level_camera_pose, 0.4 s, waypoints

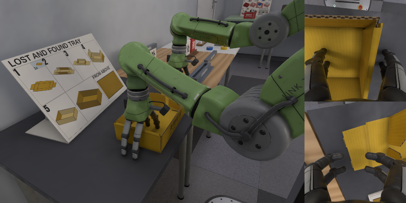R 88 363 767, -7 99 -8, -61 -11 -79, 44, tips 18 -30 131, 18 30 130, -18 30 130, -18 -30 130. L -51 395 469, -1 100 0, -44 0 -90, 126, tips 19 74 147, 18 -77 145, -18 -76 146, -18 74 147. Base. Camera 1169, -2 49 87, 100 5 0
R522591442493599492439489421044t500500500i500500500m500500500r500500500 L487599367499600500456500410126t500500500i500500500m500500500r500500500 B500500500

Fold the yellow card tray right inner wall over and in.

R522593442494599492439490421044i500499500m500499500 L488602367497600494457493410119i500505502m500505502
